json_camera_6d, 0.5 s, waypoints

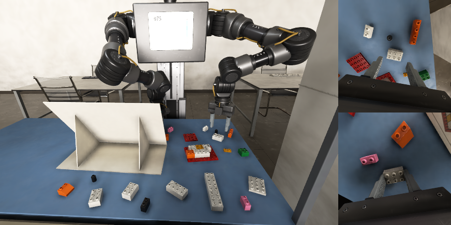R -61 91 875, 2 92 38, -60 32 -73, 46. L 244 69 768, 1 92 38, 81 21 -54, 62. Base. Camera 436, -2 -92 -38
{"right": {"position": [-0.061, 0.091, 0.875], "rotation": [0.798, 0.213, -0.564, -0.603, 0.316, -0.733], "gripper": 0.046}, "left": {"position": [0.244, 0.069, 0.768], "rotation": [0.580, -0.317, 0.750, 0.815, 0.211, -0.540], "gripper": 0.062}, "base": [0.000, 0.000, 0.000]}

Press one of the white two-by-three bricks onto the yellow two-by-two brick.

{"right": {"position": [-0.043, 0.062, 0.834], "rotation": [0.829, 0.200, -0.522, -0.558, 0.325, -0.763], "gripper": 0.036}, "left": {"position": [0.244, 0.069, 0.768], "rotation": [0.580, -0.317, 0.750, 0.815, 0.211, -0.540], "gripper": 0.062}, "base": [0.000, 0.000, 0.000]}
